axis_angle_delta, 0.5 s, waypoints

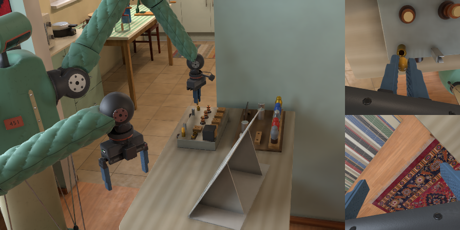R 797 67 330, 0 0 -100, 0 100 0, 110. L 174 860 104, -1 0 -100, 26 -96 0, 13. Base. Camera 1647 -379 972, -73 53 -44, 62 78 -8

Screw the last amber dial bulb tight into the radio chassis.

right position: 0.0 0.1 0.0; rotation: 0.21 -0.93 0.30 0.1
left position: 0.1 0.2 -0.2; rotation: 0.05 -0.41 -0.91 0.9; gripper: 0.9
base: 0.0 0.0 0.0
